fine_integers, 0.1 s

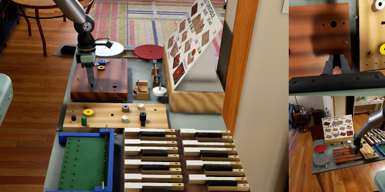R 427 239 837, 11 -8 -99, -1 -100 8, 17. Base. Camera 544 -1274 1673, 5 86 -51, 100 -3 5
42736,23871,83736,30524,-33,1641,1728,0,0,0

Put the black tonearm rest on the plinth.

42473,24165,83438,30544,-12,1567,0,0,3,2
